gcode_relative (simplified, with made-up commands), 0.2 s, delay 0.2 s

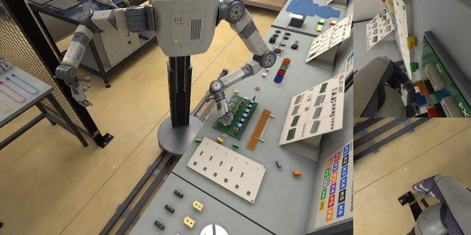R 62 -582 102, -66 24 -71, 67 -24 -71, 96, tips 15 -12 123, 21 106 124, 4 106 125, -13 107 122, -28 104 102. L 386 213 48, 52 67 -54, -79 62 0, 0, tips 17 -41 106, 19 -50 107, 6 -45 62, -10 -43 56, -22 -42 51. Base. Camera 984 -191 910, -62 9 -78, 17 99 -2

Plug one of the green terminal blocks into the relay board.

T2 G91 G1 X1.1 Y-4.8 Z9.4 A-1.2 B1.0 C0.7 S0.0
T2 M100 (thumb) -1.2 9.4 7.2
T2 M100 (index) -2.3 -10.5 7.7
T2 M100 (middle) 0.0 0.7 3.9
T2 M100 (ring) 0.2 1.8 4.2
T2 M100 (little) -0.8 0.1 1.3
